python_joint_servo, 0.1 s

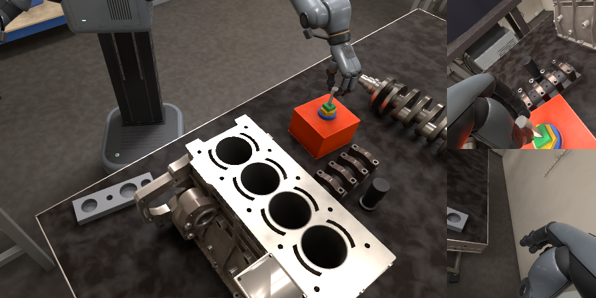R joints 28 55 -10 129 47 -98 44, 542 -251 947, 0 0 -100, 100 0 0, 96, tips 17 -13 122, 29 106 123, 6 107 125, -18 107 121. L joints 43 116 -65 87 111 -37 12, 475 702 909, 3 -4 -100, -90 -44 -1, 11, tips 17 -32 123, 25 -61 125, 6 -58 124, -14 -43 56. Torso joints 522. Camera 1214 274 1568, -63 8 -77, 10 100 3
right.servo_j([0.485, 0.955, -0.179, 2.254, 0.825, -1.717, 0.765])
right.gripper.move(0.096)
right.move_thumb(0.017, -0.013, 0.122)
right.move_index(0.029, 0.106, 0.123)
right.move_middle(0.006, 0.107, 0.125)
right.move_ring(-0.018, 0.107, 0.121)
left.servo_j([0.754, 2.033, -1.132, 1.516, 1.933, -0.638, 0.218])
left.gripper.move(0.011)
left.move_thumb(0.017, -0.032, 0.123)
left.move_index(0.025, -0.061, 0.125)
left.move_middle(0.006, -0.058, 0.124)
left.move_ring(-0.014, -0.043, 0.056)
torso.move(0.522)

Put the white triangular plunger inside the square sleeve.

right.servo_j([0.487, 0.955, -0.180, 2.253, 0.824, -1.718, 0.766])
left.servo_j([0.741, 2.021, -1.143, 1.516, 1.927, -0.611, 0.222])
left.gripper.move(0.000)
left.move_thumb(0.019, -0.049, 0.118)
left.move_index(0.024, -0.050, 0.121)
left.move_middle(0.006, -0.051, 0.121)
left.move_ring(-0.013, -0.043, 0.056)
